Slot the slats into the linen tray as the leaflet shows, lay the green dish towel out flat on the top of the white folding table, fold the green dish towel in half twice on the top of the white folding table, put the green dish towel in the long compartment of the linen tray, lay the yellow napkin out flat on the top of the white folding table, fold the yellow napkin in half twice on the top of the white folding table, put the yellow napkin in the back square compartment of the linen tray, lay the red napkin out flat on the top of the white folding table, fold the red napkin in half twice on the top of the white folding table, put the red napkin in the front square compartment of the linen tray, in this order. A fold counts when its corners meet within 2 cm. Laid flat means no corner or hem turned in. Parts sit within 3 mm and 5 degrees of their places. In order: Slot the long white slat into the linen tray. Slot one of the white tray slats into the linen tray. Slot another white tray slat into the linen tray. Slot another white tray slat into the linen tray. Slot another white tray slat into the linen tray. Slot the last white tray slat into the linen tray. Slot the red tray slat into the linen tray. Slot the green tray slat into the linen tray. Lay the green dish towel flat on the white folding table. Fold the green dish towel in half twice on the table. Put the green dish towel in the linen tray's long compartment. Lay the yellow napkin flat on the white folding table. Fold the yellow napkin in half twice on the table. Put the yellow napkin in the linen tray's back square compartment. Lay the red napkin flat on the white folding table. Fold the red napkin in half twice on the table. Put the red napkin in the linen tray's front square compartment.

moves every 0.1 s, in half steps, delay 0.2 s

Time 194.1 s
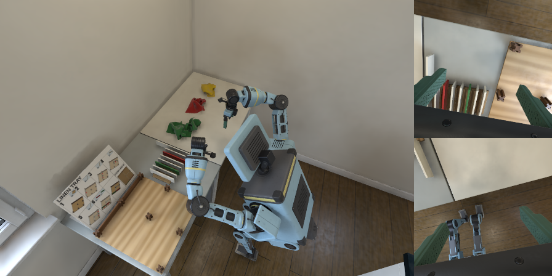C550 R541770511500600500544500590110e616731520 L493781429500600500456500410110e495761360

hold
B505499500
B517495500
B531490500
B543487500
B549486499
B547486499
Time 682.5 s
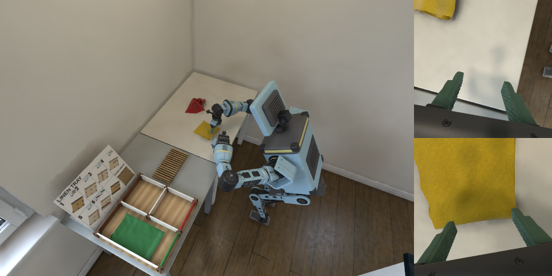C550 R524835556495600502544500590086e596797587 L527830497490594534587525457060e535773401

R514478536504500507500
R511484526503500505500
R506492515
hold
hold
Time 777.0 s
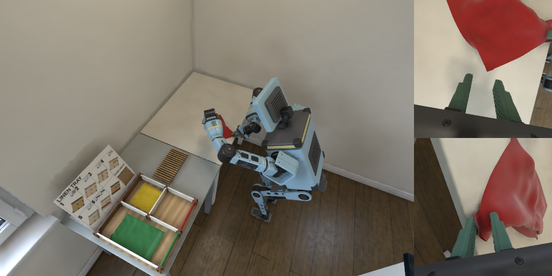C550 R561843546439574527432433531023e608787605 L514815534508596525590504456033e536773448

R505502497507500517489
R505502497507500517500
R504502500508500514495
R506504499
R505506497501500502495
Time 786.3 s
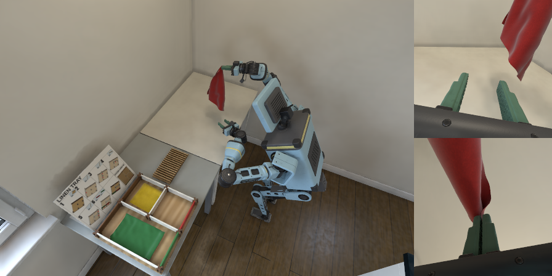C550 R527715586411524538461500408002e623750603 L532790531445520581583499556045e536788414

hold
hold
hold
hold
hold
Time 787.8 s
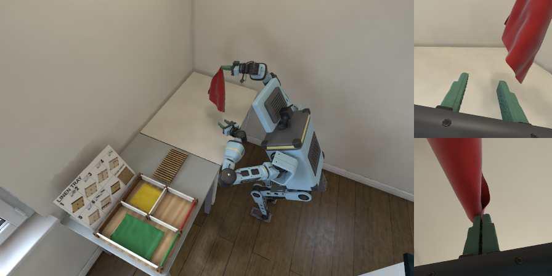C550 R527715586411524538461500408002e623750603 L532790531445520581583499556045e536788414

hold
hold
hold
hold
hold
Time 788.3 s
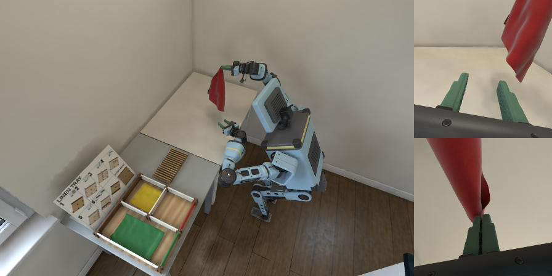C550 R527715586411524538461500408002e623750603 L532790531445520581583499556045e536788414

hold
hold
hold
hold
hold
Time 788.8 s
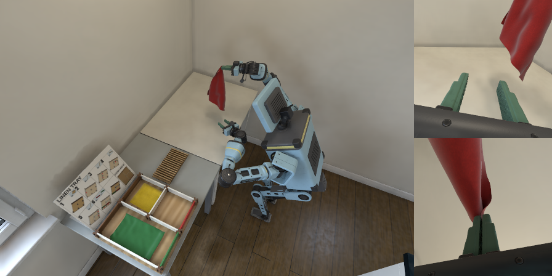C550 R527715586411524538461500408002e623750603 L532790531445520581583499556045e536788414

hold
hold
hold
R501502495489490497500 L499496498
R502504492477482497500 L499494498501500502503
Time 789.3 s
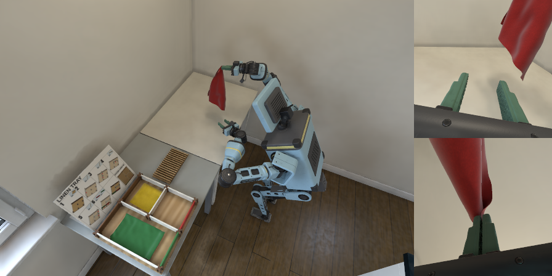C550 R527715586411524538461500408002e623750603 L532790531445520581583499556045e536788414

R502506492475480496500 L499492498
R501506490475478496500 L499494498501498502495
R501504490474478495500 L499492498
R502504492474478495500 L501492497
R504504491475478496500 L501492497503500501500
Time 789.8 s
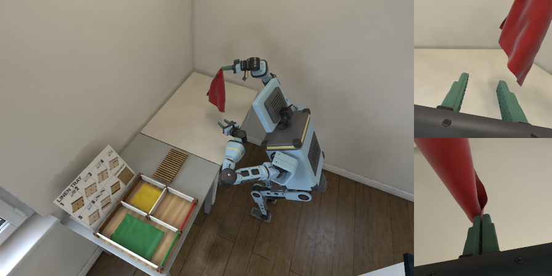C550 R528716583407534514478480404002e623753606 L532789530444519581582500557043e536787414

R506502490475478496500 L499492498
R504502491475478496500 L499494498501498502500
R504502491472478496500 L499492498501498502500
R504504491474478495500 L499492498501500502503
R506502490475478496500 L498494497501500502497
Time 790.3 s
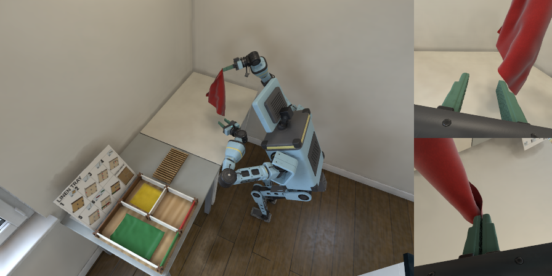C550 R529717580409538485497457410002e622757608 L532786530444517581582500557043e536787414

R506502490475480496500 L499494498503498501500
R506500490475480496500 L499492498503498501495
R506502490475478496500 L499492498
R506502490474478495500 L499492498
R506500490474478495500 L499492498501500502500
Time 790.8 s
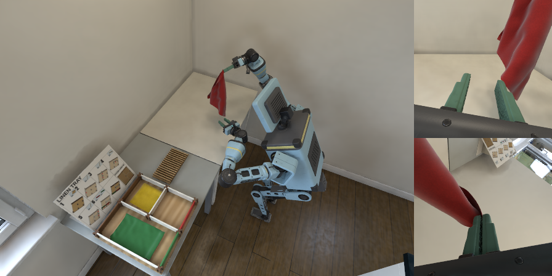C550 R531717578416535458512436424002e619762608 L532784529443515581582500558039e536787413

R506500490475478496500 L498490497
R507500492475478496500 L498490497503498501500
R508500493475480496500 L498492497503498501503e502492499
R504500495485488497500
L500498500
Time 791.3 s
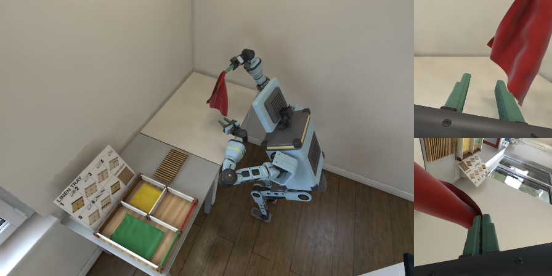C550 R533717575429525434522419446002e616767607 L531782528442514580581500559040e537785413

L500498500500500500496
hold
hold
hold
hold
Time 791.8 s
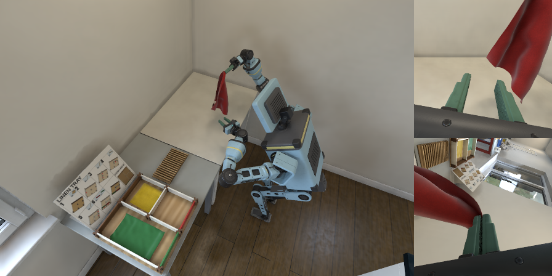C550 R533717575430524433522418447002e615767607 L531782528442514580581500559038e537785413

hold
hold
hold
hold
hold
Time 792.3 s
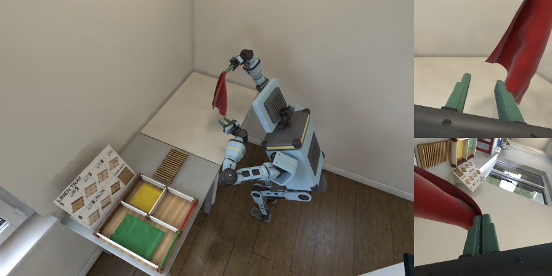C550 R533717575430524433522418447002e615767607 L531782528442514580581500559038e537785413

hold
hold
hold
hold
hold
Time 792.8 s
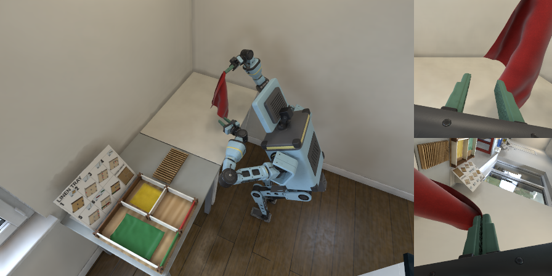C550 R533717575430524433522418447002e615767607 L531782528442514580581500559038e537785413

hold
hold
hold
hold
hold
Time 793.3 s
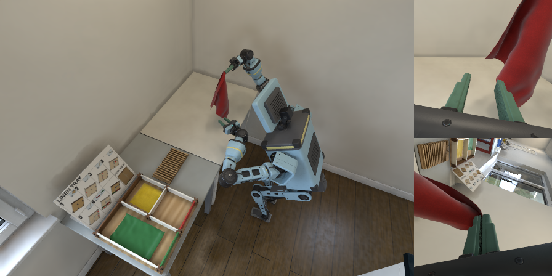C550 R533717575430524433522418447002e615767607 L531782528442514580581500559038e537785413

hold
hold
hold
hold
hold
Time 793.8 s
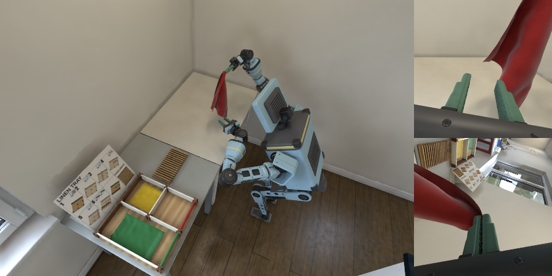C550 R533717575430524433522418447002e615767607 L531782528442514580581500559038e537785413

hold
hold
hold
hold
hold
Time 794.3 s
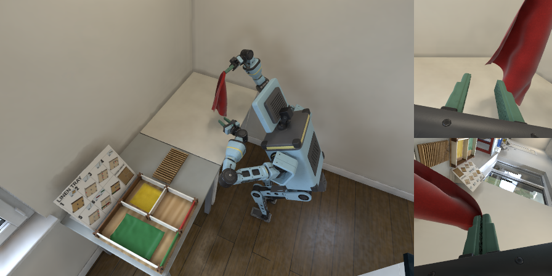C550 R533717575430524433522418447002e615767607 L531782528442514580581500559038e537785413

hold
hold
hold
hold
hold
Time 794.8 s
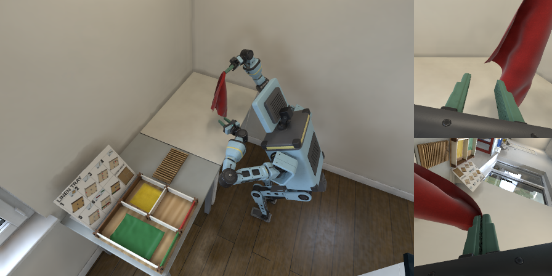C550 R533717575430524433522418447002e615767607 L531782528442514580581500559038e537785413

hold
hold
hold
hold
hold
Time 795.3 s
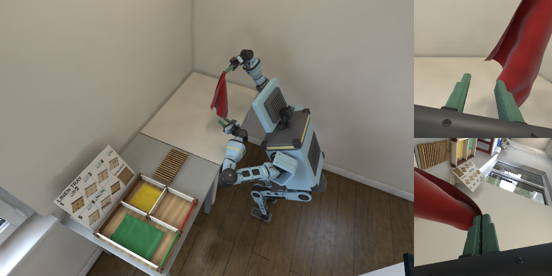C550 R533717575430524433522418447002e615767607 L531782528442514580581500559038e537785413

hold
hold
hold
hold
hold
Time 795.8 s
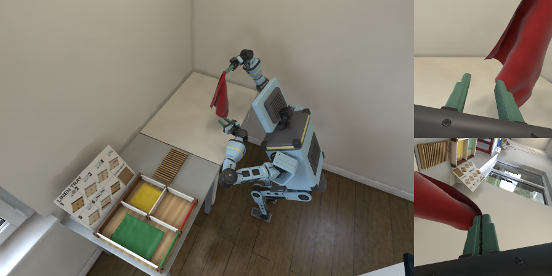C550 R533717575430524433522418447002e615767607 L531782528442514580581500559038e537785413

hold
hold
hold
hold
hold
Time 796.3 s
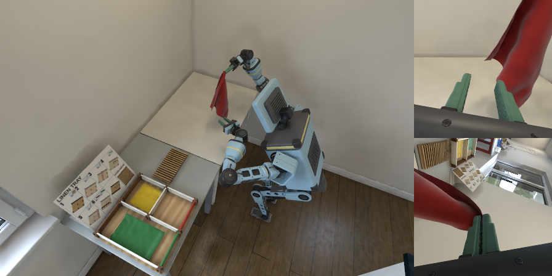C550 R533717575430524433522418447002e615767607 L531782528442514580581500559038e537785413

hold
hold
hold
hold
hold
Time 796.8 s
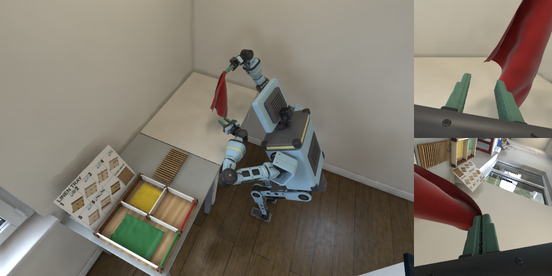C550 R533717575430524433522418447002e615767607 L531782528442514580581500559038e537785413

hold
hold
hold
hold
hold
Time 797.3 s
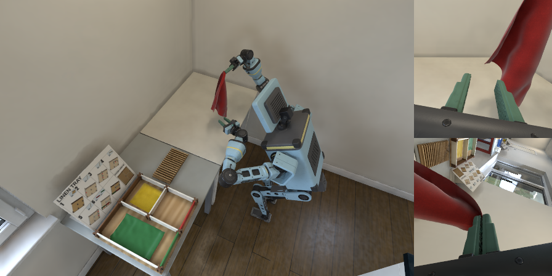C550 R533717575430524433522418447002e615767607 L531782528442514580581500559038e537785413

L492502510500506500500
L483504519501512502504
L479504524503516501500
L479504528503518501500
L478504529503518501500
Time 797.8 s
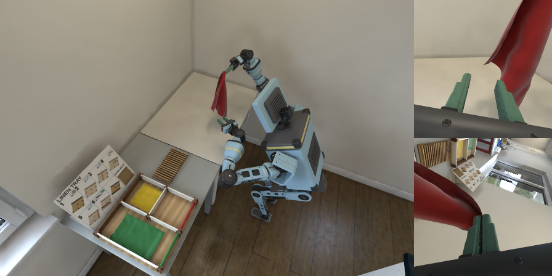C550 R533717575430524433522418447002e615767607 L528782532448513585585500552042e537787412

L478502529501518502500
L478502529501518502500e499494503
L479502528503518501500
L480502525503516501500
L481504523500514500500
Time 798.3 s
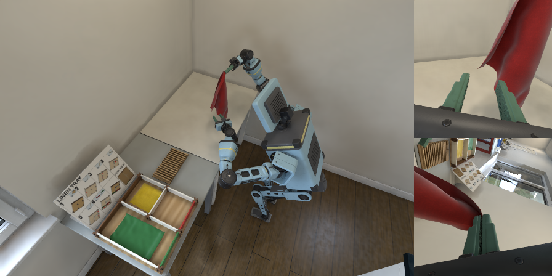C550 R533717575430524433522418447002e616767607 L522783540463510592593500537042e536788413

L489500513
hold
hold
hold
hold
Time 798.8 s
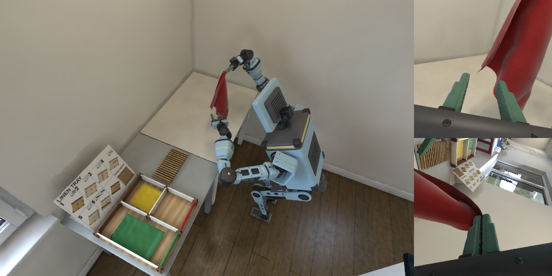C550 R533717575430524433522418447002e616767607 L519783543469510595595500531042e536787414

hold
hold
hold
hold
hold
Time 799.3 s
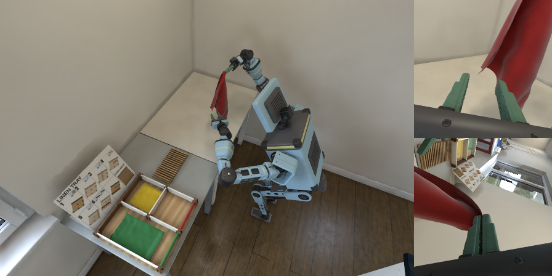C550 R533717575430524433522418447002e616767607 L519783543469510595595500531042e536787414

hold
hold
hold
hold
hold
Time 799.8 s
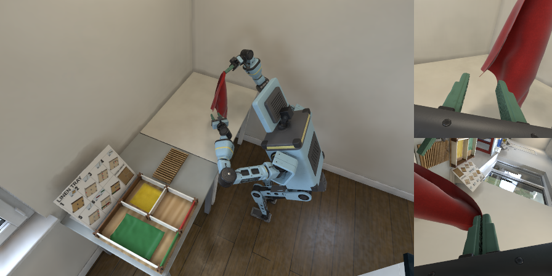C550 R533717575430524433522418447002e616767607 L519783543469510595595500531042e536787414

hold
hold
hold
hold
hold
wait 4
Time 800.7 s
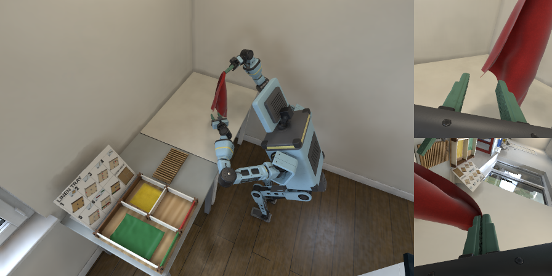C550 R533717575430524433522418447002e616767607 L519783543469510595595500531042e536787414

hold
hold
hold
hold
hold
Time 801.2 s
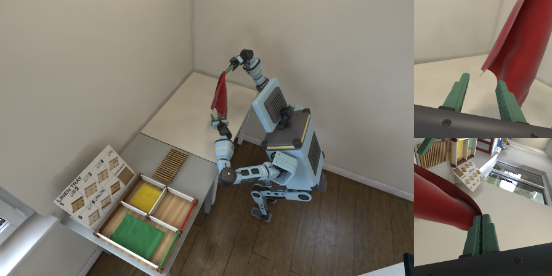C550 R533717575430524433522418447002e616767607 L519783543469510595595500531042e536787414

hold
hold
hold
hold
hold
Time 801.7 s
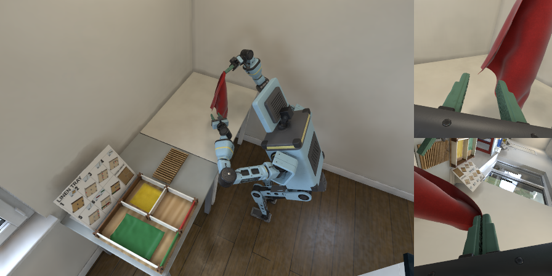C550 R533717575430524433522418447002e616767607 L519783543469510595595500531042e536787414

hold
hold
hold
L495502515500504500500
L490502527500506500500
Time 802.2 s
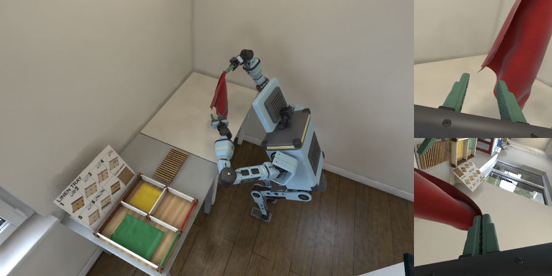C550 R533717575430524433522418447002e616767607 L519783543469510595595500531042e536787414

L489502532500506500500
L489502532500508500503
L487502533500508500500
L489500532500506500495
L488502530500506500500
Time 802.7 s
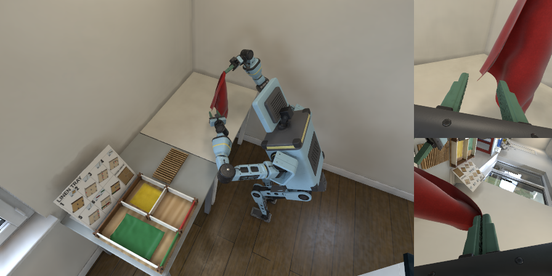C550 R533717575430524433522418447002e616767607 L516784552476510596597500525045e534784422

L490500527500506500500
L496500516
L498500504
hold
L500500500500500500490
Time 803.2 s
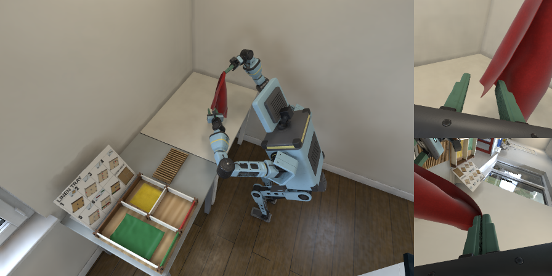C550 R533717575430524433522418447002e616767607 L514784557479511597598500521040e534782427

hold
L500500500
hold
hold
L500500500500500500490
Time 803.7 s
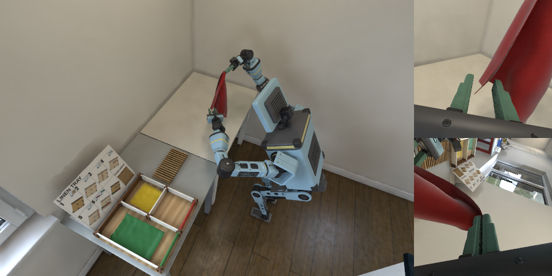C550 R533717575430524433522418447002e616767607 L514784557479511597598500521030e534782427

hold
L500500500500500500492
hold
hold
hold
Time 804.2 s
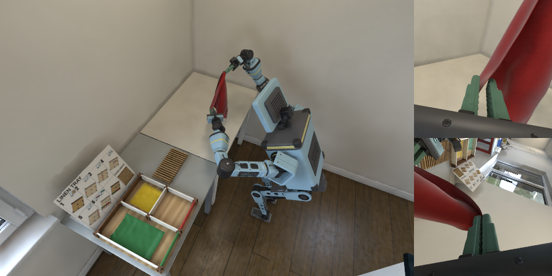C550 R533717575430524433522418447002e616767607 L514784557479511597598500521012e534782427

hold
hold
hold
hold
hold
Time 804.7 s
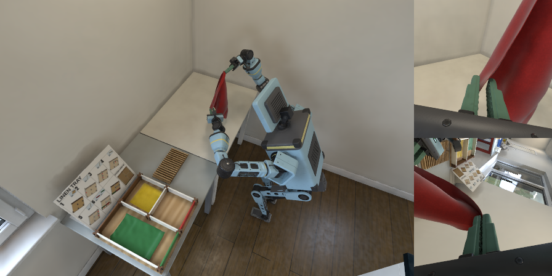C550 R533717575430524433522418447002e616767607 L514784557479511597598500521012e534782427

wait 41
L500500500500500500496
hold
hold
hold
hold
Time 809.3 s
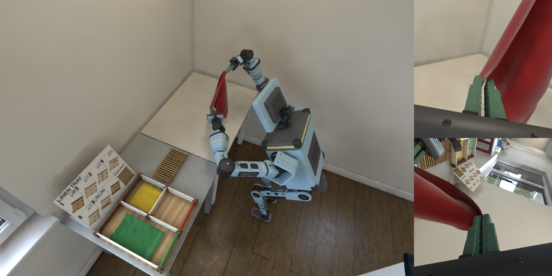C550 R533717575430524433522418447002e616767607 L514784557479511597598500521006e534782427

hold
L500500500500500500495
hold
hold
hold
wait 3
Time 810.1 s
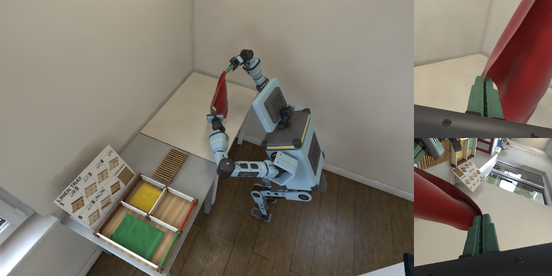C550 R533717575430524433522418447002e616767607 L514784557479511597598500521002e534782427

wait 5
Le497518499
Re503498501 Le497534502
Le496538505
Le498538504
L501504502e497546506
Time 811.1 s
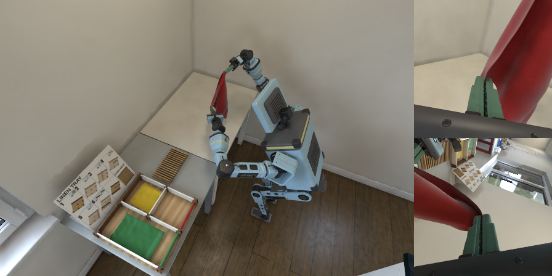C550 R533717575430524433522418447002e616766607 L514784557479511597598500521002e533787427

Le498548508
R500500500 Le500550512
Le503550512
Le505554516
Le506556518
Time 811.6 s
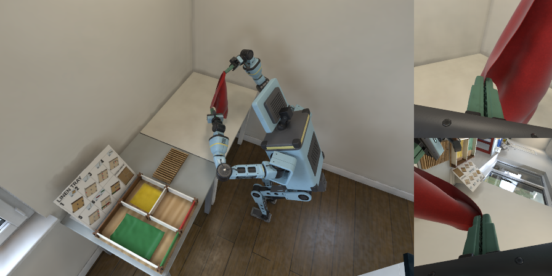C550 R533717575430524433522418447002e616767607 L514784557479511597598500521002e533800430

Le508556521
Le510556524
Le512556528
R498502504497502499500 L495500496498500504500e509536520
R496506509495506496500 L488498491492498507500
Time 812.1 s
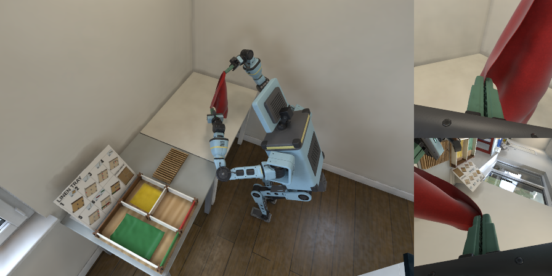C550 R533717575430524433522418447002e616767607 L514784557480511597598500521002e535815436

R495508515493510492500 L483496487489498509500
R492510518493512492500 L480498486485498511500
R489512520490512492500 L477496484482496513500
R487514521489514490500 L474496483480496514500
R487518521489514490500 L473494481480498514500
